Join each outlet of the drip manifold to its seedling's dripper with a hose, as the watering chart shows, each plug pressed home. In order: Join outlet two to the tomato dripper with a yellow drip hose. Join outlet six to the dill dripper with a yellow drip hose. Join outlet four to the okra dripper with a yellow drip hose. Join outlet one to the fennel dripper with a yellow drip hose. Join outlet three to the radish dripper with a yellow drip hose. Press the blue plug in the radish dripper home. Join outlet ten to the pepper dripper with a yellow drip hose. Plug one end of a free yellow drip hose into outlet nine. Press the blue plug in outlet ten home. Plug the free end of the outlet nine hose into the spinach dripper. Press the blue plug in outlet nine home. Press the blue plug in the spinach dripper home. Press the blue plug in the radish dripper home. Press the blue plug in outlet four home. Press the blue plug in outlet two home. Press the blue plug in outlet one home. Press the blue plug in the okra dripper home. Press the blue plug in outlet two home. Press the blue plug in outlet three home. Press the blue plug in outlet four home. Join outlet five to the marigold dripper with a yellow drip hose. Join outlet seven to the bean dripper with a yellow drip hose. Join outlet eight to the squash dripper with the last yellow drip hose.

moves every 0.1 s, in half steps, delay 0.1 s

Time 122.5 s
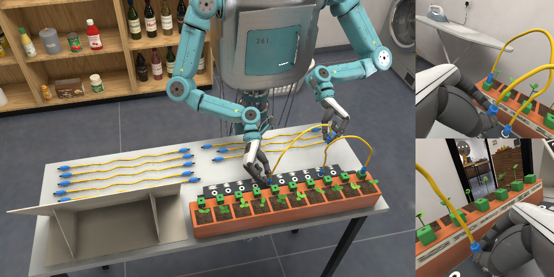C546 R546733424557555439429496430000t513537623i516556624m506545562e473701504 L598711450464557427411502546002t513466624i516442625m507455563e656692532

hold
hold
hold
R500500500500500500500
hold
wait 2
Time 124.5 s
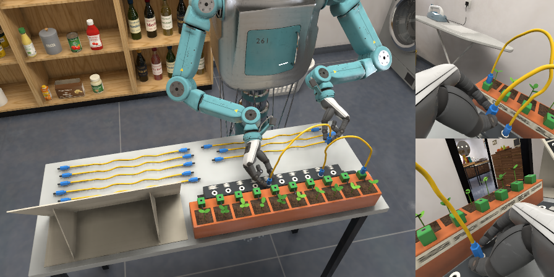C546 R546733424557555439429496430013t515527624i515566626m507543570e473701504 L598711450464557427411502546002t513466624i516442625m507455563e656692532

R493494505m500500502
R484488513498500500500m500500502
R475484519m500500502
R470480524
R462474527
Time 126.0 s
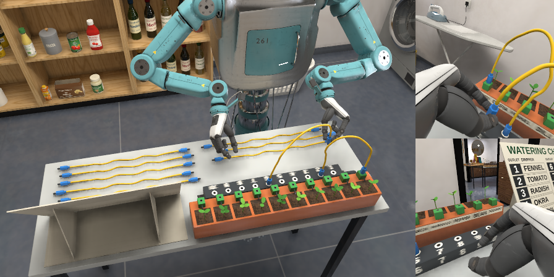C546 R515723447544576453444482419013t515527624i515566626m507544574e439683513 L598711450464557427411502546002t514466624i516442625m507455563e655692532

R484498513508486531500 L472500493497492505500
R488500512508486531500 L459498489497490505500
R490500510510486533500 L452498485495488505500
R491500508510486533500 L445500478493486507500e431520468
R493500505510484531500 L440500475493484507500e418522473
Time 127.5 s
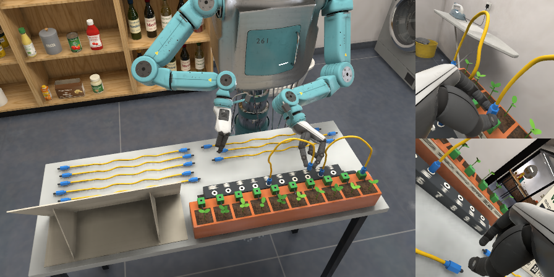C546 R507725454476595482501482402013t515527624i515566626m507544574e446680500 L577712418480549415402496521001t514465623i516442625m507455563e615694512

R502504502508486531500 L506512477t505466483i507535480e494492491
R502504502508486529500 L505508483t505473488i506529486m500499499
R502504502509488527500 L502506491t504479492i504522491
R504502501506490523500e523498479 Lt504483494i503518493
R504502501506492519500e519498482 Lt504482494
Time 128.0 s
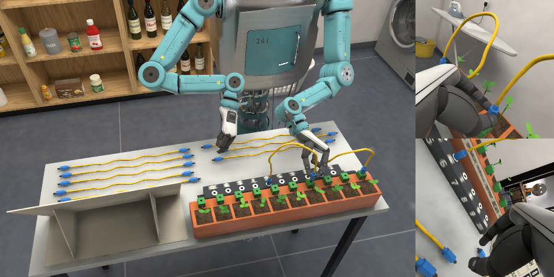C546 R507726454455588485515491402013t515527624i515566626m507544574e452682494 L578714414479549415402496521002t513465624i516442625m507454562e614692510

R502502500505492517500 Li503519492m500500501
R500504500505494513500
R500502500504496509500
R500502500
hold
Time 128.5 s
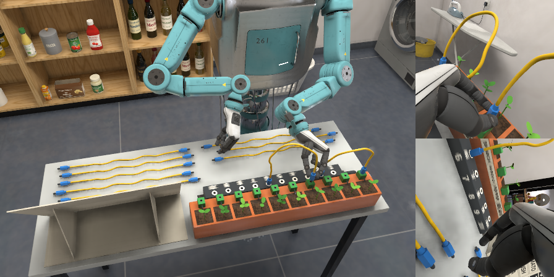C546 R507726454445582486522497402013t515527624i515566626m507544574e455682492 L578714414479549415402496521002t514466624i516442625m507454562e614692510

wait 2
L500500500502500500500
L500500502504500501500
L498502500
L500504500
L500506500
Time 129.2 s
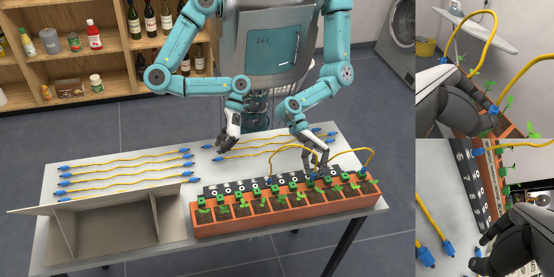C546 R507727454445582486522497402013t515527624i515566626m507544574e455682492 L578714415479550416402495521002t514466624i516442625m507454562e614692510

L500508500
L500508500
L500508500
L500508500
Lt503479493i504521492
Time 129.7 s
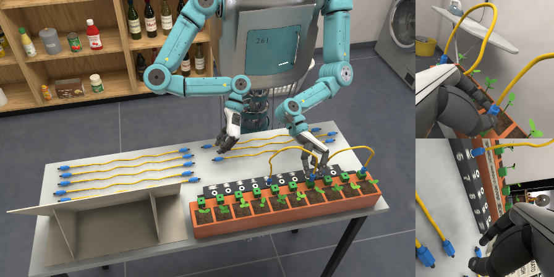C546 R507726454445582486522497402013t515527624i515566626m507544574e455682492 L578716415479550416402495521002t514466624i516443625m507454562e614693511

Lt504475490i505525489
Lt504472488i505528486
Lt505468486i507531484
L500506498t505465483i507534481
L500508498t506462480i508537477
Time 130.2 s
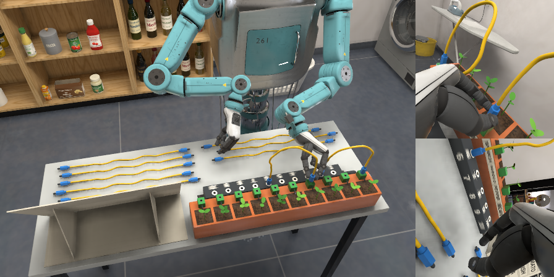C546 R507726454445582486522497402013t515527624i515566626m507544574e455682492 L578716415479550416402495521001t514465624i516443625m507454562e614693511

L500510498i508537478
L500510500
L500510500
L500512498
L500512498
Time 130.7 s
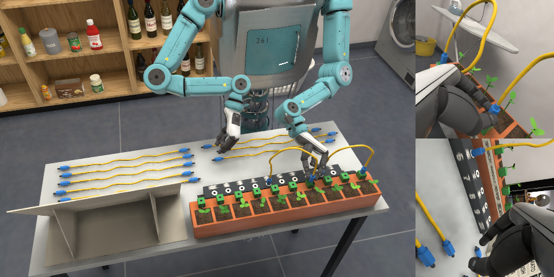C546 R507726454445582485522497402013t515527624i515566626m507544574e455682492 L578717415479550416402495521001t514464624i516443625m507454562e613693511

L500512500
hold
L500514498
hold
hold
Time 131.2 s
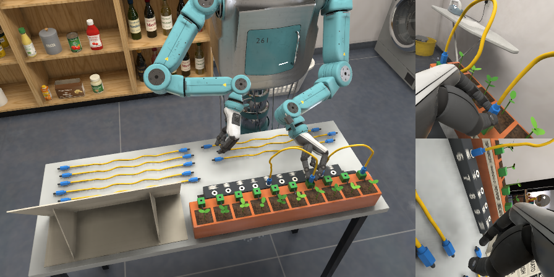C546 R507726454445582485522497402013t515527624i515566626m507544574e455682492 L578717415479549416402495521001t515464624i516443626m507454562e613693511

hold
L500514500
hold
L502514500
L502514500
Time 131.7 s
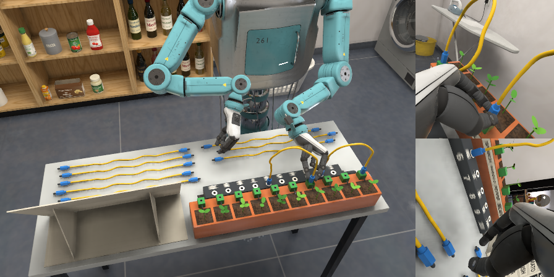C546 R507726454445582486522497402013t515527624i515566626m507544574e455682492 L578718415479550416402495521001t515464624i516443626m507454562e613693511

L500514500
L500514500
L500516500
L502518500
hold
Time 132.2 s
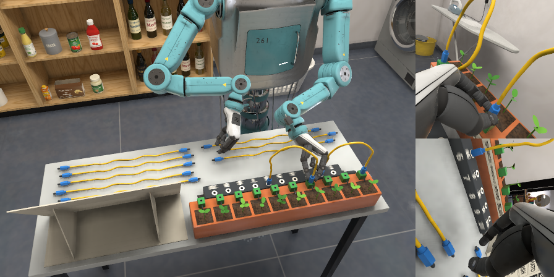C546 R507726454445582485522497402013t515527624i515566626m507544574e455682492 L578718415479549415402495521001t515465624i516443625m507454562e613694512

hold
L500514498
L500508498
L502502498
L502498498
L502494500
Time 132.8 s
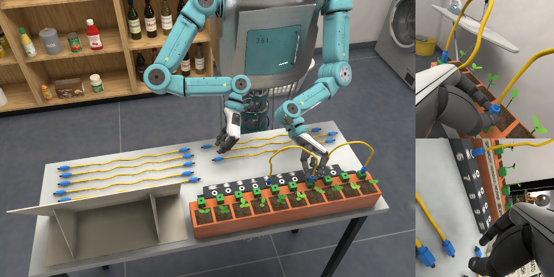C546 R507727454445582486522497402013t515527624i515566626m507544574e455682492 L578718415479550416402495521001t514464624i516443626m507454562e613694512

L500490500
Lt506465483i507535480
Lt507462480i508538477
L502494500
hold
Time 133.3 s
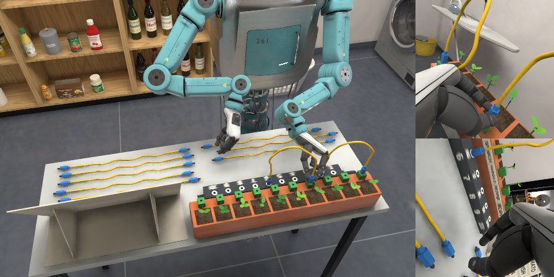C546 R507726454445582486522497402013t515527624i515566626m507544574e455682492 L578717415479551416402495521000t512464624i516443626m507454562e613693511

hold
hold
L500500500500500500500
hold
hold
hold
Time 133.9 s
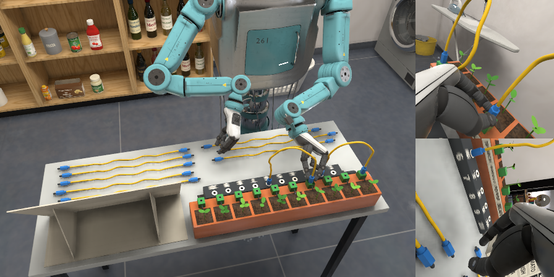C546 R507727454445582486522497402013t515527624i515566626m507544574e455682492 L578718415479551416402494521000t512464624i516443626m507455563e613693511

L500500500
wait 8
Lt508464482i508536479m500501501
Lt505477491i504523489m500500502
Lt503498499i500502498m499500505
Lt503508501i499491500m499501510
Lt503509501i499490500
Lt503509501i499491500
Lt501504500i500496500m500500502
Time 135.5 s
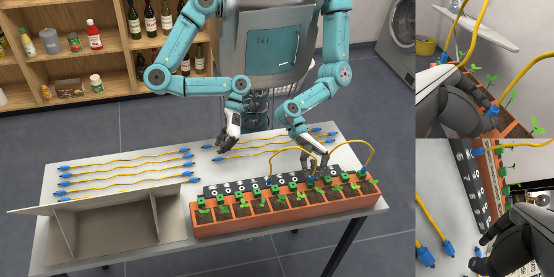C546 R507726454445582486522497402013t515527624i515566626m507544574e455682492 L578717415479550416402495521011t515471625i516435625m506456573e613693511

Lt500500499i499500500m500500501
Li500501500
hold
L501498504t499500500
L507492515
L509488527
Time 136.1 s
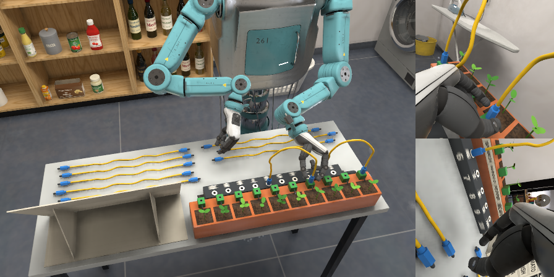C546 R507727454445582486522497402013t515527624i515566626m507544574e455682492 L578717416479551416402495521013t515473624i515433625m506456574e614694512

L505484538
L499484547
L495484558
L494486566502500498500e519516527
L499492571506504491500e527514525
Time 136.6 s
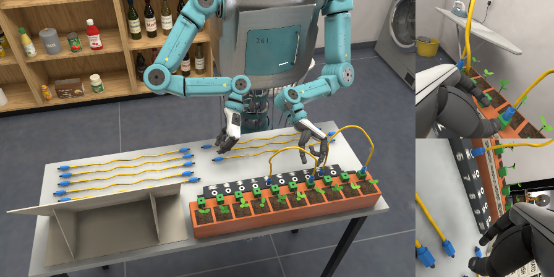C546 R507726454445582486522497402013t515527624i515566626m507544574e455682492 L578712432479552417403496522013t515473624i515433625m506456574e619699519

L505498568514510485500e533510522
L508498555519514480500
L510498543522516476500
L511498535522518476500
L512496532522518476500
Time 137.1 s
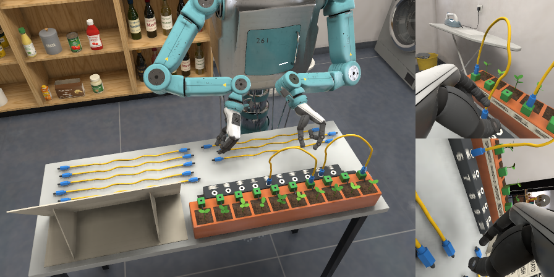C546 R507727454445582486522497402013t515527624i515566626m507544574e455682492 L580712445480567429406508534013t515473624i515433625m506456574e628699522

L516498530522516476500
L516500530524516475500
L515500528524518475500e526484489
L515500528522518476500e526484489
L517502527522516476500e523486492
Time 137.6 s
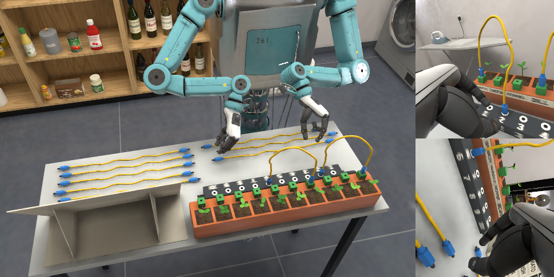C546 R507727454445582486522497402013t515527624i515566626m507544574e455682492 L586713454489585449418521553013t515473624i515433625m506456574e634696520

L517506527522516478500
L517508525522518478500
L519508525524518475500
L517510527524516475500e512496500
L517512527522516476500e498516521
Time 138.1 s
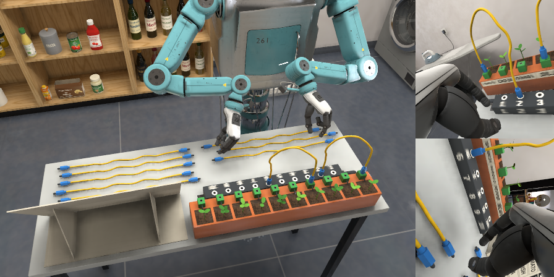C546 R507727454445582486522497402013t515527624i515566626m507544574e455682492 L591715462503595468434525570013t515473624i515433625m506456574e639694520

L519514527522516476500e489532539
L521514525522516476500e486532543
L521516523522518476500e490526534
L520518521522518476500e493518528
L520520521522516476500e494514523
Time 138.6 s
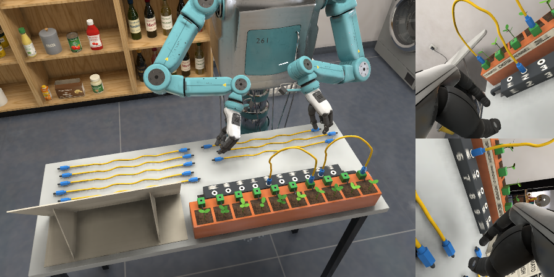C546 R507726454445582486522497402013t515527624i515566626m507544574e455682492 L598720469522597486452523585013t515473624i515433625m506456574e637701529

L520520519522516476500e496510521
L521522516522518476500e501508514
L521524514522518476500e506502509
L523524514522516478500e509498504
L523522512520514478500e511496502
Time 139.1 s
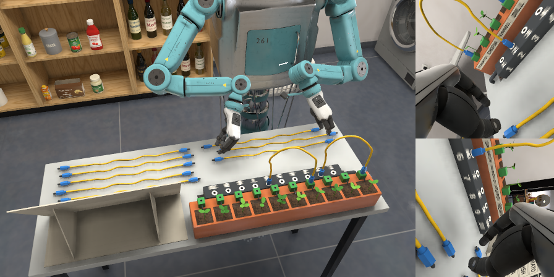C546 R507726454445582486522497402013t515527624i515566626m507544574e455682492 L604726474542591500470513594013t515473624i515433625m506456574e638702533

L520522510517514481500
L518520507515512483500
L517516505514510485500
L513514504512508488500
L511512502508506490500
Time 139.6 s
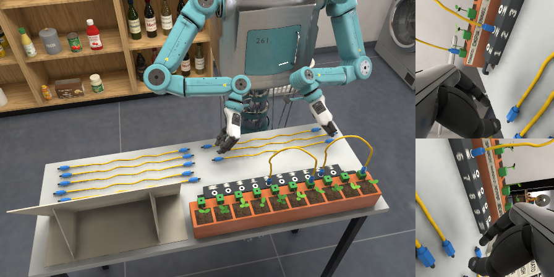C546 R507727454445582486522497402013t515527624i515566626m507544574e455682492 L609730476554584506480505598013t515473624i515433625m506456574e641701532

L506508501505504495500
L504504501504502497500
hold
hold
hold
R502516500498500502500 L500510500
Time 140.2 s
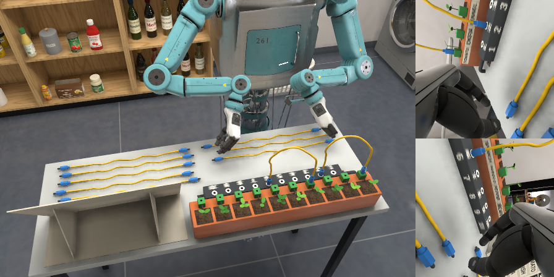C546 R507727454445582486522497402013t515527624i515566626m507544574e455682492 L610731476557582508482503598013t515473624i515433625m506456574e641701532

R504532499 L500522498
R504540499500498502500 L500526498
R504538499 L498524498
R502536500 L498524498
R500534502 L500522500
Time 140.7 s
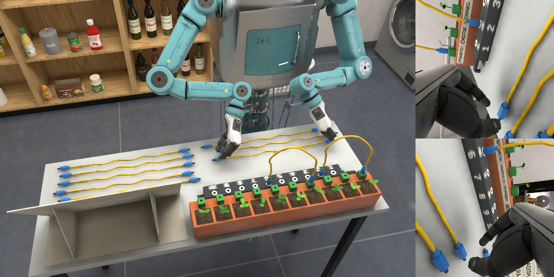C546 R508736454444581485522497403013t515527624i515566626m507544574e457685494 L610737476557582508482503598013t515473624i515433625m506456574e640702534

R500528500 L502518500
R500520500 L502514500
R500516500 L500510500
R500512500 L500508500
hold
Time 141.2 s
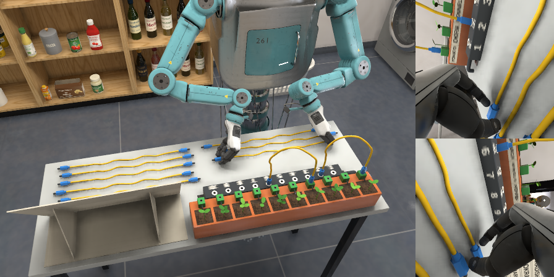C546 R508741454444581485522497403013t515527624i515566626m507544574e458687495 L610740476557582508482503598013t515473624i515433625m506456574e640702535

hold
L500500498
Rt502501500
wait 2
R500502498t502505500i501494500 Lt500496500i500505500
hold
Ri501494500 Li500505500
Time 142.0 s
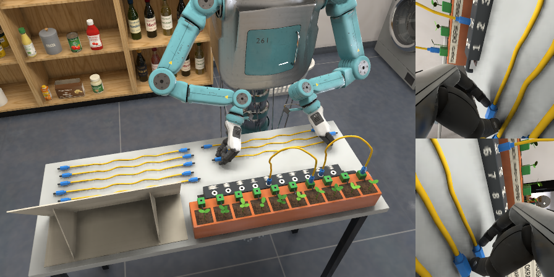C546 R508741454444581485522497403008t514530624i515562626m507544574e458687495 L610741475557582508482503598008t515470624i516437625m506456574e640702535

Rt501505500i500493500 Lt500497500i500505500
Ri501493500 Lt500497500i500505500
Rt501505500i501492499 Lt500497500i500505500
Rt502513496i503484494m500500499 Lt500501500i500502499
Rt504527488i506471485m500500497 Lt502487496i503515494m500500499
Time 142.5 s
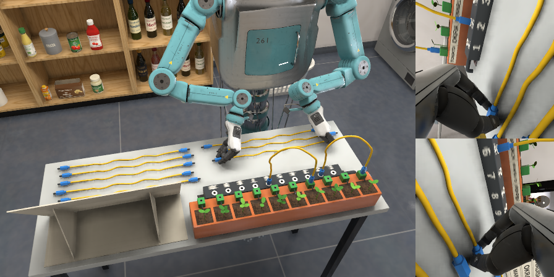C546 R508741454444581485522497403004t514532625i516558626m507544574e458687495 L610741475557582507482503598005t515468624i516441626m506456574e640702535

Rt506538480i508463477 Lt503472488i505527486m500500497
Rm500500497 Lt505462481i507534480
Rt506538481i508463478m500500497 Lm500500497
Rm500500497 Lm500500497
Rm500500497 Lt506465482m500500497
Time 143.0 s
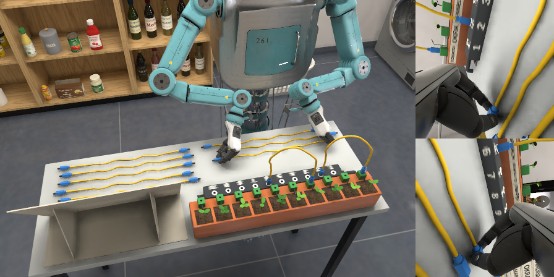C546 R508741454444581485522497403002t514534624i516557626m507544568e458687495 L610741475557582508482503598001t514466623i517443625m506456569e640702535

Lm500500497
Rm500500497
R498496502 L500494498m500500497
R498486502 L498484498
R502472500t506535483i507465480m500500497 L495470497
R506458499t505529488i506471486e501486486 L495462497m500500497e501492482
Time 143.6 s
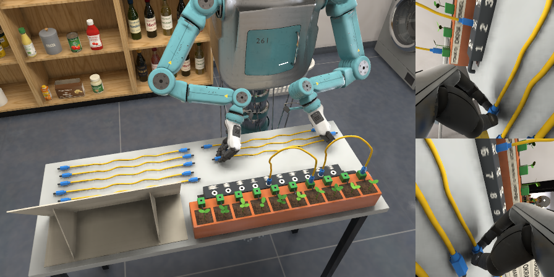C546 R508737454444582485522497403002t514534624i516557626m507544564e458686495 L609736475557582507482503598001t514465623i517443625m506456565e640702534

R512452498499502496500t504521492i504478490m500500497e503486483 L497456496496498503500e505490483
R519450494498506488500t504518494i503481492m500501498e506490487 L501454496492494510500
R526454495494510481500 L503458495486490515500
R529460494493512475500m500501500 L505464493483486519500
R530468496493514473500 L507470495482484522500
